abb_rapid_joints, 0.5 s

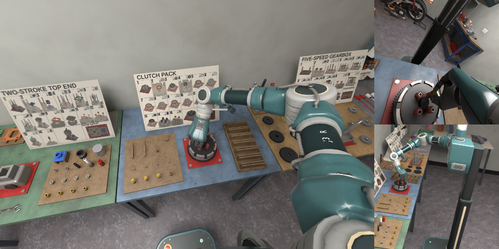R joints 76 38 -106 76 120 -80 -122, 467 -143 905, 0 2 -100, -87 49 1, 1, tips 15 35 124, 16 58 125, 6 45 66, -10 42 58, -22 41 53. Torso joints 813. Base. Head -11 53. Camera 127 -18 1526, 59 -11 -80, -19 -98 0
MoveAbsJ [76.3,37.6,-105.6,76.1,120.3,-79.8,-121.6], vmax, fine, tool0;
g_MoveTo 1.0;
Set_thumb [15.3,35.4,124.4];
Set_index [16.1,58.2,125.1];
Set_middle [6.3,44.6,65.7];
Set_ring [-10.3,41.7,58.4];
Set_little [-21.5,41.4,52.8];
Set_torso [813.5];
Set_base [0.0,0.0,0.0];
Set_head [-11.0,53.0];

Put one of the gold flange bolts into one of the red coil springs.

MoveAbsJ [77.0,34.9,-106.4,75.5,117.1,-84.1,-126.3], vmax, fine, tool0;
g_MoveTo 3.7;
Set_thumb [15.5,33.4,124.5];
Set_index [16.0,60.8,125.0];
Set_middle [6.2,44.4,66.1];
Set_ring [-9.7,41.2,58.9];
Set_little [-21.0,41.4,52.7];
Set_base [0.1,0.0,0.0];
